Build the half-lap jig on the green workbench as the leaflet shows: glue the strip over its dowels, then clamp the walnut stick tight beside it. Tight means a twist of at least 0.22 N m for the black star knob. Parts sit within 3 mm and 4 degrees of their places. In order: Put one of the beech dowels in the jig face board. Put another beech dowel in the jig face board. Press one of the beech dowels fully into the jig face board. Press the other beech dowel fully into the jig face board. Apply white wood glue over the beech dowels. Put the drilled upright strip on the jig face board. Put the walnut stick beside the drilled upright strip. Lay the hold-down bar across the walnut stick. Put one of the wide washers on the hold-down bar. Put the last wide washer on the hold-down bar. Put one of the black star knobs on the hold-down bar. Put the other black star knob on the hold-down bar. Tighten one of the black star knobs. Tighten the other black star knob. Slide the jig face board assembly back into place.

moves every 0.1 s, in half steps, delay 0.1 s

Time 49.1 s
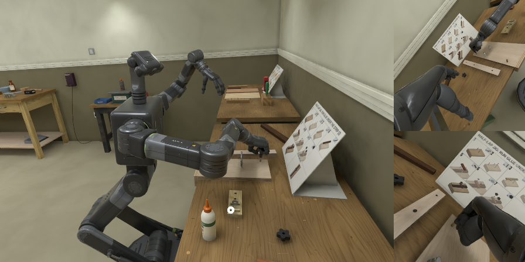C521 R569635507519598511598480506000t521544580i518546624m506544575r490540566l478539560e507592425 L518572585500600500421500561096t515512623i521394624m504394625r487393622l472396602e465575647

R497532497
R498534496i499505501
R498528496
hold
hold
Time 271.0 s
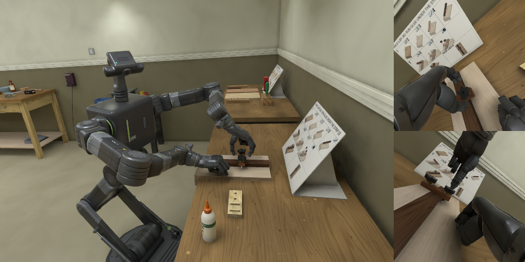C521 R522641483555584499582446483000t521544580i517551625m506544575r490540567l477539560e443591419 L543623495500600500402500520050t515486625i523421625m506421625r490460566l479461560e518569579

Lt500497500i500501500
Lt501489499i500504500m500506499r500500498l500499498
Ri500501500 L500504500t500499500i500501500m500501500r501500500l501500500
L500514503r500500501l500500501
L499524504i500498500r500500501l500500501
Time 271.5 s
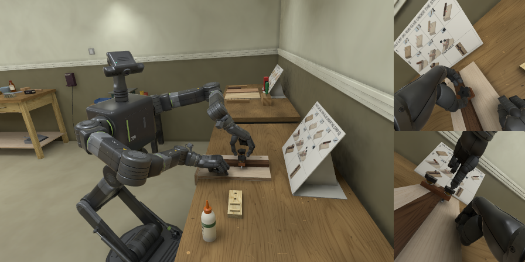C521 R522641483555584499582446483000t521544580i517551625m506544575r490540567l477539560e443591419 L543625495500600500402500520043t515481624i523424625m506424625r490460566l479461559e518570580

L499526504
L499520502
L499510502
hold
hold
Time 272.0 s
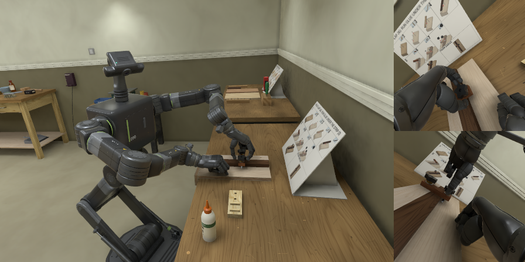C521 R522641483555584499582446483000t521544580i517551625m506544575r490540567l477539560e443591419 L543629496500600500402500520046t515483625i523423625m506423625r490460566l478461559e519572580

hold
Lt500494500i500505500m500505500
hold
Li500505500m500505500
Lt500495500i500505500m500505500
Lt500496500i500505500m500505500
Lt500496500i500501500m501500500
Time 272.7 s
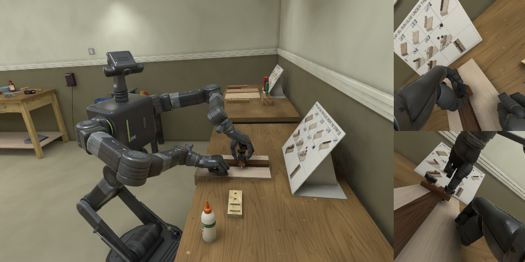C521 R522641483555584499582446483000t521544580i517551625m506544575r490540567l477539560e443591419 L543629496500600500402500520034t515477625i523428626m506428625r490460566l478461559e519572580

Lt500495500i500499500
Lt500495499i500505499m500504499
Ri499500499 Lt501483495i499512497m499512496r500500498l501500498
Ri499500499 Lt503471489i498519495m499518494r500500497
L498498499500522500500t503467486i497520494m500518493r500500497l501500497
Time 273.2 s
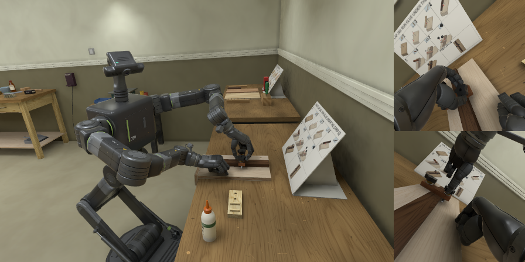C521 R522641483555584499582446483000t521544580i517551625m506544575r490540567l477539560e443591419 L543629496500600500402500520026t515472624i524430625m506432625r490459565l479461558e519572580

Ri499501500 L498498499500566500500t503467486i497520494r500500497e496502550
L500498500500594500500r500500497l501500498e493506566
L500498500500598500500r500500497l501500498e491504559
L500498497500592500500m500516494r500500497l500500498e492502543
L500498497498588499500e495508527
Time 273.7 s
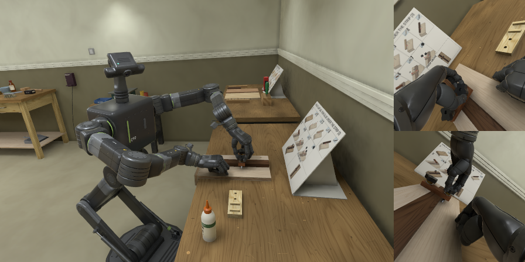C521 R522641483555584499582446483000t521544580i517551625m506544575r490540567l477539560e443591419 L543629496500600501432499574023t517471624i525432625m505434625r490460561l479461555e517573593

L498498496498584499500t502468486r500499497l500500498
L498496496498572499500
L498496496500544500500
Li497517495r499499498l500499499
L495496496500504500500
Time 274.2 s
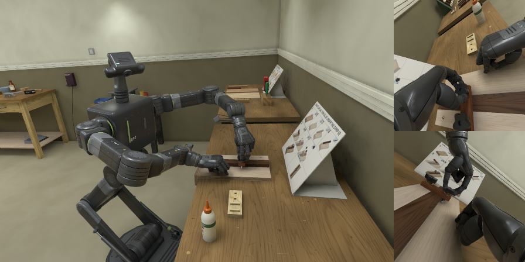C521 R522641483555584499582446483000t521544580i517551625m506544575r490540567l477539560e443591419 L543629496500600500482500598022t519471624i524433625m504435625r490459557l479461553e517577594

hold
Lm501514494r500498499l500499499
L495498496500522500500
L495498496501552498500
L495498496503572500500
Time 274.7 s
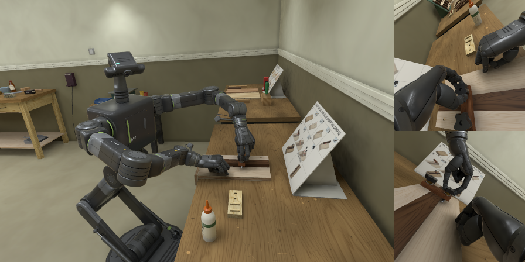C521 R522641483555584499582446483000t521544580i517551625m506544575r490540567l477539560e443591419 L543629496500600500492500600022t519471624i524433625m504435625r490457556l478459551e518579592

L495498496502578501500e508520448
L493498496500558500500
L493496496500528500500t497468486l500499500
hold
hold
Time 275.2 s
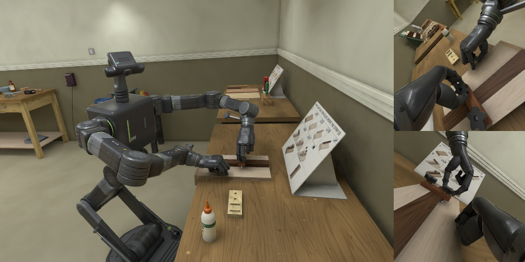C521 R522641483555584499582446483000t521544580i517550625m506544575r490540567l477539560e443591419 L544629496500600499536501593022t520471624i524433625m504436625r490457556l478458551e519582585

L493498499503532500500
L493498499503562500500
L493498499503578500500
L493498499502576501500t495469486i497517494
L493498499502550501500
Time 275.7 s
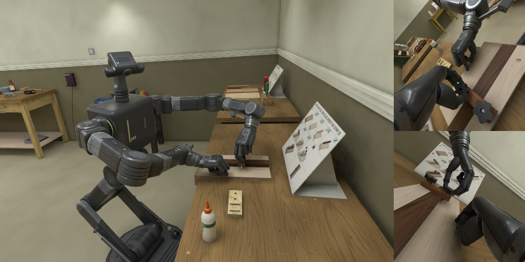C521 R522641483555584499582446483000t521544580i517550625m506544575r490540567l477539560e443591419 L544629496501600499570500572021t520470624i524433625m504436625r490457556l478458551e519584571

hold
hold
hold
L494498500504544498500e493488444
L493498502503578500500t493469487e483484395
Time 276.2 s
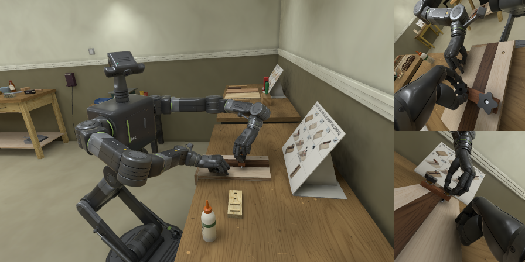C521 R522641483555584499582446483000t521544580i517551625m506544575r490540567l477539560e443591419 L544629495500600499580501560021t521470624i524433625m504436625r490457556l478458551e519583565

L492496501503566500500
L493496502
Lt490469486m502512494
hold
hold
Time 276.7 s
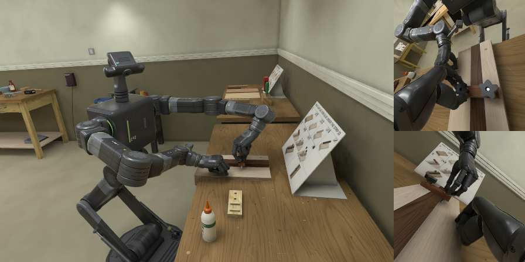C521 R522641483555584499582446483000t521544580i517551625m506544575r490540567l477539560e443591419 L543629495500600499596500529021t522470624i524433625m504436624r490457556l478458551e516582554

Lt495484495i499508498m501506497
Lt500499500i500501500m499500500
Lt500501500i500499500m500499500
Lt499501500i500498500m500498500
Lt499501500i500498500m501497500
Lt499502500i500497500m500496500
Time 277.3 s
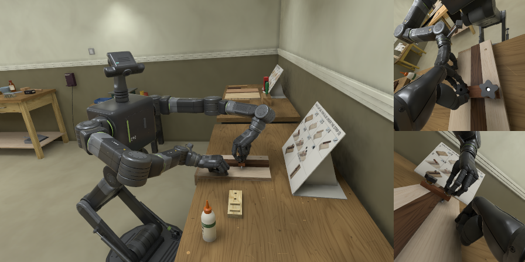C521 R522641483555584499582446483000t521544580i517551625m506544575r490540567l477539560e443591419 L543629495501600499596500528025t523473624i525431625m503436624r490457556l478458551e516582554

Lt495509500i499492500m501488501r500502504l501502502
Lt492511500m501485501r500501503l500501503
Lt491511500i499496500m503489501r500502507l501502505
Lt496503500i500499500m502497500r500501504l500501503
Lt499499500m502502500r500500504
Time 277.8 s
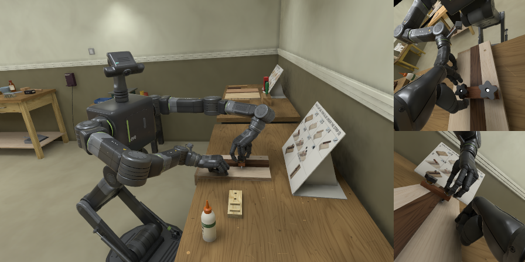C521 R522641483555584499582446483000t521544580i517551625m506544575r490540567l477539560e443591419 L543629496500600499596500528048t515485624i524424625m506421625r490459562l478460556e516582554

Lr500500502l500500502
L499500502500478500500r500500502
L500500500500438500500r500500502
L500498503500408500500r500500502l501500502e518508619
L500496503500396500500r500501501e511500628
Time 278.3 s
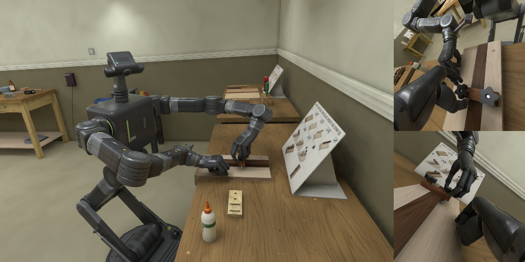C521 R522641483555584500582446483000t521544580i517551625m506544575r490540567l477539560e443591419 L543629496501600501580499560044t515483624i524424625m507424625r490459565l478460558e519583568

L499496502497394500500r500501501e502494620
Ri500500499 L497498500497392500500l500501501e493486605
L496496499497400500500e489472583
L497496497497408500500e490458560
L497498497498418499500
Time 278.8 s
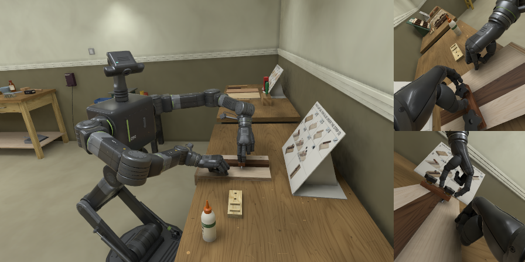C521 R522641483555584499582446483000t521544580i517550625m506544575r490540567l477539560e443591419 L543629496500600501502499600044t515483624i524424625m507424625r490460566l479461560e518578591

L498498499497448500500
L498496499497480500500
hold
L498498499
hold
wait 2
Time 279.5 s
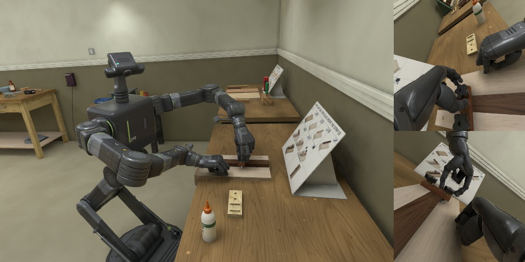C521 R522641483555584499582446483000t521544580i517551625m506544575r490540567l477539560e443591419 L543629496500600500479500598044t515483624i524424625m507424625r490460566l479461560e517574594

Lt500495500i500505500m500505500
hold
Li500505500m500505500
Lt500496500i500505500m500505500
Lt500496500i500505500m500505500
Li500505500m500500499
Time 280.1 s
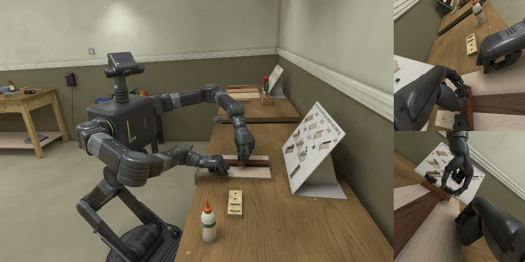C521 R522641483555584499582446483000t521544580i517551625m506544575r490540567l477539560e443591419 L543629496500600500479500598031t515477624i524431626m506430626r490460566l479461560e517574594

Lt500496500i499500500m500499500
Lt500496499i499503499m500504499
Lt501485496i499508498m499511497r500500498l500499498
Lt502477493i498514496m499515495r500500497l501500497
Ll501499497
Lt502476492i498513496m500515495r500500497l501499497
Lt502472490i498514496m500516494r500500497
Lt503469488i498515495m500518493l500500498
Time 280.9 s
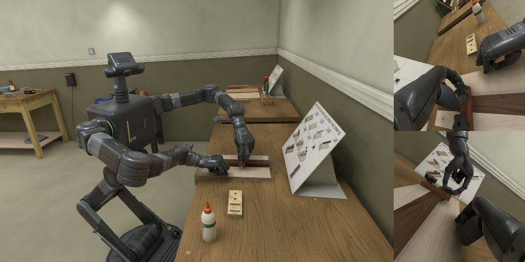C521 R522641483555584499582446483000t521544580i517551625m506544575r490540567l477539560e443591419 L543629496500600500480500598025t515473624i524435625m506431625r490460562l479460556e517574594

Li498515495r500500497l500500498
Lt503468488l500500498
Li497515495m500519493r500499497l500499498
L500498500500514500500
L500498500501546498500e506534484
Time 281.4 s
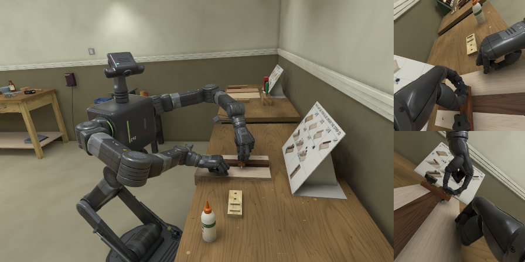C521 R522641483555584499582446483000t521544580i517551625m506544575r490540567l477539560e443591419 L543629496500600500480500598024t516472624i524436625m506431626r490459558l479459553e517575594

L498498499500564500500t502469487m500519492r500499498l500499499e508544472
L497498500499546502500
L494498500500520500500t494469487l500499499
Lt491470487i498516494r499499499
hold
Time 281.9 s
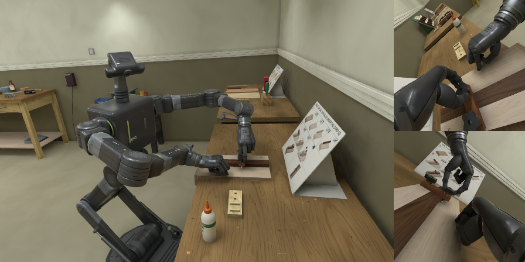C521 R523641483555584499582446483000t521544580i517550625m506544575r490540567l477539560e443591419 L544629496501600500513500599022t524471624i523435625m505433625r490458556l478458551e518581590

Lt490470488
L493498499502520501500t489470488r500499500
L493498499502550501500
Ri500501500 L493500499502572501500t487470487i498516495
L492500501500582500500
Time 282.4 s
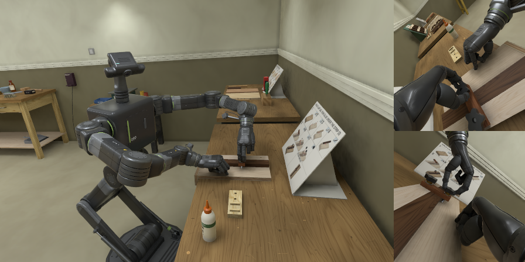C521 R523641483555584499582446483000t521544580i517550625m506544575r490540567l477539560e443591419 L544629495501600500538500592021t528470623i523434625m504434625r490457556l478458551e519583584

L489498501500564500500t492470487m501515493
L487498502502536501500t489469487i499520493m502516493
hold
Ri499502500 Lt484474490i499520494
Ri499503500
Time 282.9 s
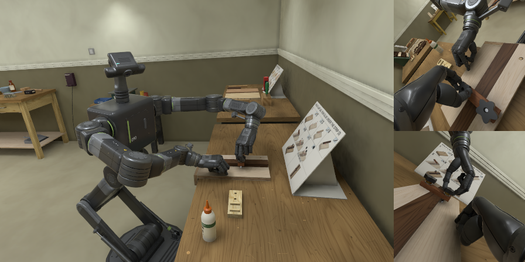C521 R522641483555584500582446483000t521544580i517549625m506544575r490540567l477539560e443591419 L544629495500600499561501579014t537466621i523435625m505439625r490457556l478458551e519585577

Ri499504500
L492498506503516500500e500490484
Ri499504501 L492498506503554500500e497490439
Ri499505501 L492498506503584500500e493492401
Ri499505501 L490498505503564500500t478476491i499520493
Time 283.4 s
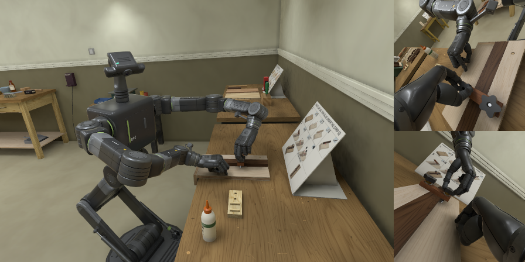C521 R522641483555584500582446483000t521544580i517549625m506544575r490540567l477539560e443591419 L544629495501600499577500564009t543463619i522435626m505442624r490457556l478458551e519584572

L492496509504530501500
Ri499505501 Lt476476492i500521493m500510494
hold
hold
Lt476475491i500522492m501511493
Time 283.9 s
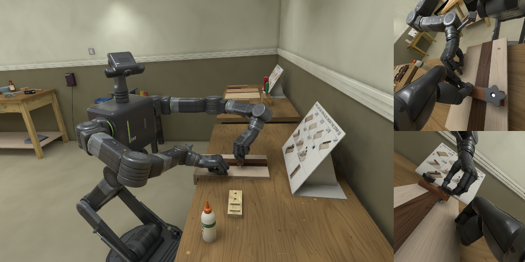C521 R522641484555584500582446483000t521544580i517550625m506544575r490540567l477539560e443591419 L543629495500600499587501549004t546460618i521437625m505446624r490457556l478458551e518583563

hold
L498496509504530498500
L498496509503568497500t475473490i499522492m499511493
L498496509504570498500
L501494511504542498500
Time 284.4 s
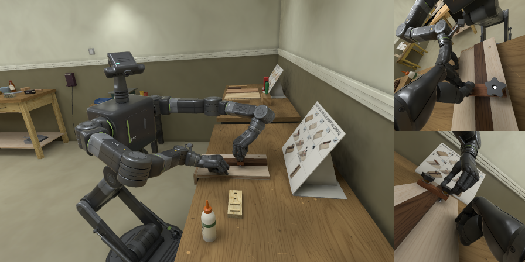C521 R522641483555584500582446483000t521544580i516553626m506544575r490540567l477539560e443591419 L542629494500600498598501520000t553457615i521443625m505455618r490457556l478458551e515583551

Lt469476494m500502500
Ri500500499
hold
L498498506t470486498i498521491
Ri499503500 Lt476488499i498520492
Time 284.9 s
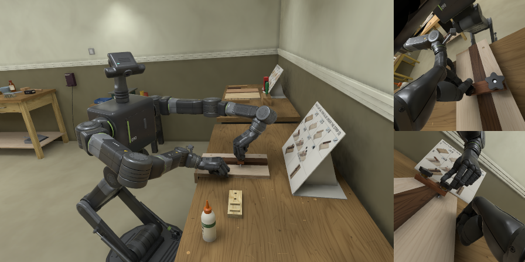C521 R522644482554584499583447483000t521544580i517550625m506544575r490540567l477539560e443592419 L543629495500600499599500513000t552448612i522440626m505457618r490457556l478458551e515582548

Lt475497503i500512495m501491503r500501502l501501502
Lt473518510i503496499m501481506r500501504l500501503
Ri499504500 Lt472531512i504485499m502469507r500502508l501502507
Lt469535512i504483500m501475505r500501505l501502506
Lt467540509i504485499m500484502r500500502l500501504
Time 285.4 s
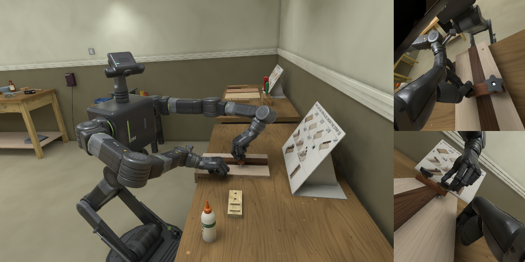C521 R522643483554584499583447483000t521544580i517551625m506544575r490540567l477539560e443592419 L542628497500600501599500513013t542456617i522428625m507429625r490459563l479460557e515582549

Lt467543506i502495500r500500502l500500502
Lt465546504m499498500l500500501
Lt462547502i500502500
Lt459543501r500500501
Lt457540500r500501501
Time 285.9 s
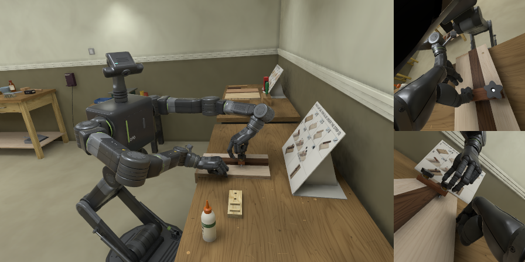C521 R522643482554584499583447483000t521544580i517551625m506544575r490540567l477539560e443592419 L542627496501600500599499513056t511495623i524423625m506424625r490459565l479460559e514581548

Ri499502500 Lt490500499
Lt510485504
Ri499504501 Lt516482505
Lt513486502
Lt507491500
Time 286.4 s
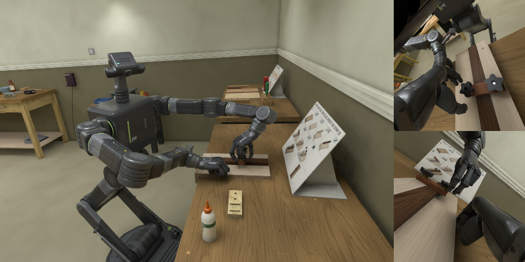C521 R522643482554584499583447483000t521544580i517550625m506544575r490540567l477539560e443592419 L543629495500600500599500512049t512487625i524424625m506424625r490460566l479460559e515582548

Ri499504501
hold
Ri499504500 L497498503500490500500
Ri499503500 L499498502500454500500e517504560
L500500503500418500500e526508607
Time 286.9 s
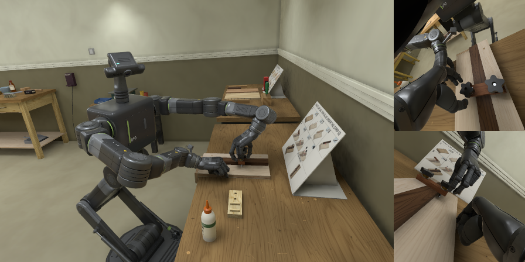C521 R522644482554584499583447483000t521544580i517551625m506544575r490540567l477539560e443592419 L543629495501600500597499525044t515483624i524424625m506424625r490460566l479460559e516582553

L499498504500398500500e522510630
L496496505497394500500e511508631
L495496503497392500500e502500623
L494496500497394500500e495490604
L496498499497400500500t502497500e492482583
